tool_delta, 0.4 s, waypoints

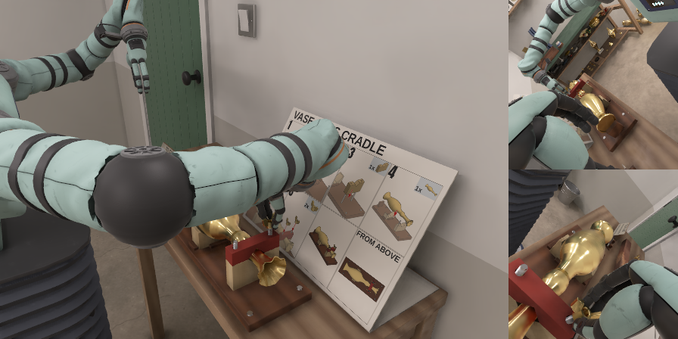R 29 389 585, 0 100 0, -54 0 84, 11, tips 13 26 104, 18 50 105, 3 49 105. L -292 220 944, 0 100 0, -44 0 90, 55, tips 13 -5 105, 18 -72 105, 3 -73 105. Base. Camera 522, 0 44 90, 100 0 0

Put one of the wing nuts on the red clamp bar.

R501501502500500500489t500512497i499492497m501498500 L500500500500500500500t500500500i500500500m500500500 B500500500
